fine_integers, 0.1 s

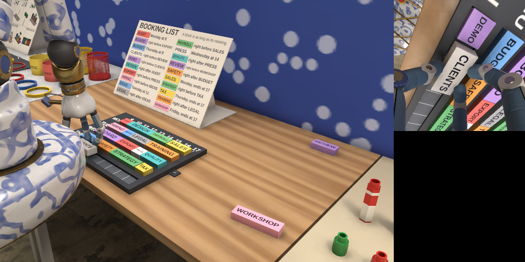R 331 166 44, 12 0 -99, 99 0 12, 31, tips 0 -31 147, 16 11 147, -17 11 148. Base. Camera -118 -657 514, 66 61 -44, 68 -73 1
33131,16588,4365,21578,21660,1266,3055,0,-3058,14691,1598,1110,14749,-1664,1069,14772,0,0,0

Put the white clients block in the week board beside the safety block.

33047,16887,4248,21282,21552,1643,1602,0,-2126,14426,1523,528,14649,-1568,473,14645,-6,1,1
